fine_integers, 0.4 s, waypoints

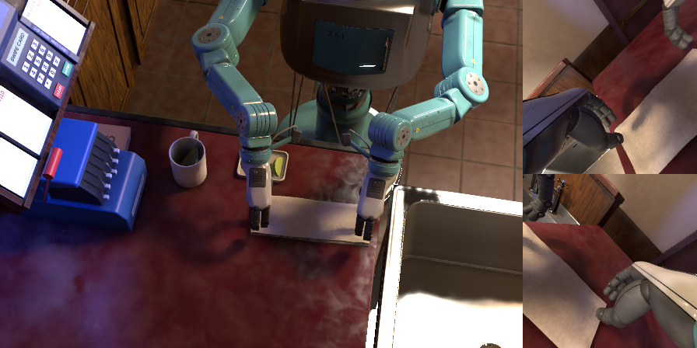R 721 -137 50, 8 1 -100, 99 14 8, 26, tips 15 26 124, 21 67 125, 4 67 125. L 707 82 52, 8 0 -100, -100 4 -8, 24, tips 15 -27 125, 21 -66 126, 4 -66 125. Camera 1523 4 1612, -50 -9 -86, -17 99 0
72078,-13728,4977,20270,23231,974,2617,1508,2618,12403,2105,6745,12521,436,6726,12538,70700,8214,5186,-21348,22229,-942,2362,1500,-2743,12452,2092,-6609,12559,411,-6602,12549

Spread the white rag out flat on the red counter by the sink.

71598,-13743,7602,16755,25080,1011,3631,1512,2089,12400,2102,7263,12518,437,7247,12453,69378,10529,8858,-21338,22219,-937,2406,1511,-2701,12460,2089,-6649,12590,414,-6646,12577
